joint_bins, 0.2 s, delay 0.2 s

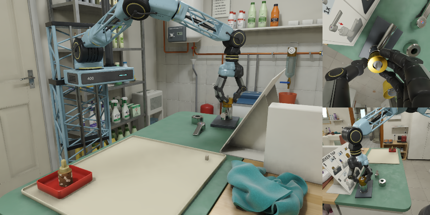R joints 3 65 59 80 -57 70 -165, 745 374 980, -2 -5 -100, -66 -75 5, 44, tips 0 -31 175, 30 16 175, 0 36 179, -30 19 176. Torso joints 581. Camera 1378 -645 1216, -72 65 -23, 68 74 -2

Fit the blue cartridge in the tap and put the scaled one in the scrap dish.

128 129 127 128 128 127 128 48 128 128 128 128 128 128 128 128 128 128 128 128 128
